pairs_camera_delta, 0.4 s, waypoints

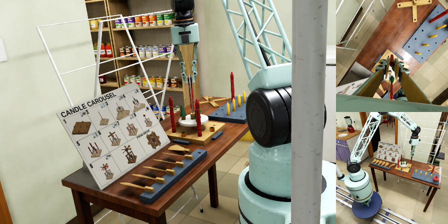R 100 -156 1554, 12 94 31, 99 -9 -10, 16. Base. Camera 579, -11 -94 -31

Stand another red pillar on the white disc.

position x=-18 y=+40 z=-6 rotation rx=-0.8 ry=-0.6 rz=+0.6 grip=-16 | base forward=+0 left=+0 turn_left=+0.0
